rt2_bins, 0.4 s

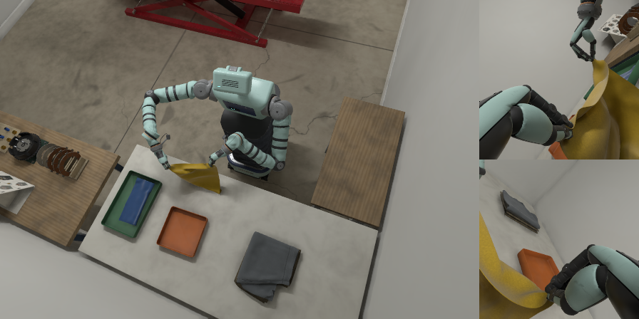R 583 -250 209, 27 24 -93, 69 63 36, 0, tips 11 31 102, 17 34 102, 4 34 103. L 483 -42 184, 50 -30 -81, -70 42 -58, 0, tips 13 -34 105, 19 -38 104, 5 -39 106. Base. Camera 856 421 1580, -30 -21 -93, -35 93 -10

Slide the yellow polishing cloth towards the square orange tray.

0 107 146 150 131 125 122 255 128 128 128 128 128 128 128 128 128 127 155 160 132 135 117 254 128 128 128 128 128 128 128 128 128 128 128 128
